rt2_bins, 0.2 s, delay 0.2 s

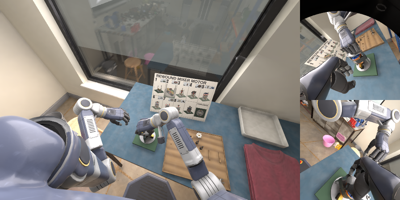R 337 147 134, -1 0 -100, -25 97 0, 0, tips 17 36 106, 19 57 108, 7 45 72, -10 41 64, -22 40 58. L 349 286 154, 10 -18 -98, -46 87 -21, 19, tips 15 -30 125, 21 -64 125, 4 -65 126, -12 -65 122, -28 -67 109. Base. Camera 104 28 764, 60 22 -77, 34 -94 0

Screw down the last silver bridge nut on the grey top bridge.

0 128 128 128 128 128 128 242 126 126 129 128 130 129 128 128 128 128 128 128 128 128 128 128 128 128 128 128 128 204 128 128 128 128 128 128 128 128 128 128 128 128 128 128 128 128 128 128
